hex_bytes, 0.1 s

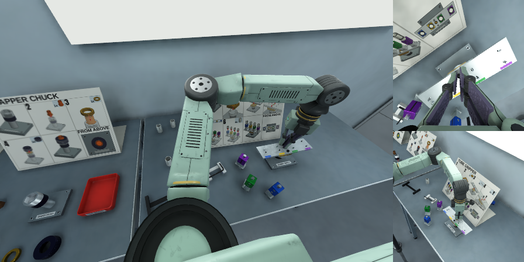R 375 448 339, 0 100 0, 92 0 -40, 5. Base. Head -12 48. Camera 543, 0 74 67, 100 0 0

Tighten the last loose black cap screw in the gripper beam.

80080080080180084CFFC800800800800800
